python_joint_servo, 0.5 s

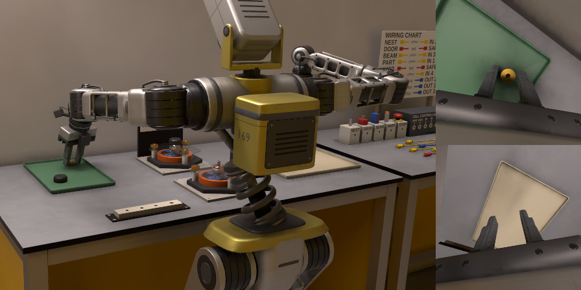R joints 84 90 -69 120 -82 103 -97, 319 -394 1022, 0 0 -100, 79 61 0, 40. L joints 82 19 -93 41 76 -68 -134, 666 234 872, 29 10 -95, 35 -94 0, 35. Torso joints 403. Base. Camera -1112 825 1409, 82 -52 -25, -53 -85 4
right.servo_j([1.473, 1.572, -1.205, 2.096, -1.436, 1.806, -1.691])
right.gripper.move(0.040)
left.servo_j([1.434, 0.336, -1.621, 0.721, 1.330, -1.182, -2.336])
left.gripper.move(0.035)
torso.move(0.403)
base.move(0.000, 0.000, 0.000)

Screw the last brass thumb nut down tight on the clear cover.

left.servo_j([1.435, 0.335, -1.620, 0.718, 1.330, -1.181, -2.339])
left.gripper.move(0.000)
